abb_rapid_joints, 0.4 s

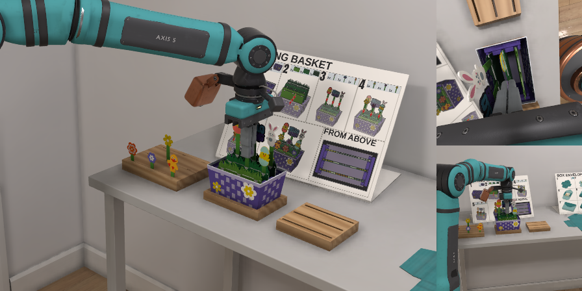R joints 55 6 97 0 77 -122, 436 -532 123, 0 0 -100, -92 39 -1, 1. Camera -977 -875 735, 89 26 -38, 29 -96 3
MoveAbsJ [54.8,5.6,97.3,0.1,76.6,-121.9], vmax, fine, tool0;
g_MoveTo 0.8;

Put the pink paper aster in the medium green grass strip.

MoveAbsJ [54.8,5.6,97.2,0.1,76.7,-121.9], vmax, fine, tool0;
g_MoveTo 9.8;
